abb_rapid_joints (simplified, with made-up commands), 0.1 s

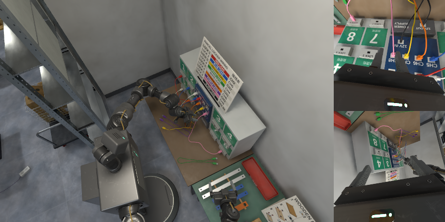R joints 79 56 -82 109 -40 16 70, 541 -172 399, 18 80 -57, -98 22 0, 110. L joints 55 58 -65 118 -58 -47 121, 565 331 277, 66 -4 -75, 8 100 1, 33. Torso joints 923. Base. Camera 308 -339 1643, 5 50 -86, 96 -26 -10
T_ROB_R: MoveAbsJ [78.7,55.6,-81.5,108.8,-40.3,16.0,70.3], v10, fine, tool0;
T_ROB_R: g_MoveTo 110.0;
T_ROB_L: MoveAbsJ [54.8,57.5,-64.7,117.6,-57.9,-47.2,121.3], v10, fine, tool0;
T_ROB_L: g_MoveTo 32.8;
Set_torso [922.8];
Set_base [0.0,0.0,0.0];

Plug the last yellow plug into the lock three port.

T_ROB_R: MoveAbsJ [78.7,55.6,-81.6,108.6,-40.3,16.1,70.2], v10, fine, tool0;
T_ROB_L: MoveAbsJ [48.8,64.6,-65.2,121.1,-43.8,-37.0,99.4], v300, fine, tool0;
T_ROB_L: g_MoveTo 30.0;
Set_base [-0.1,0.0,0.0];
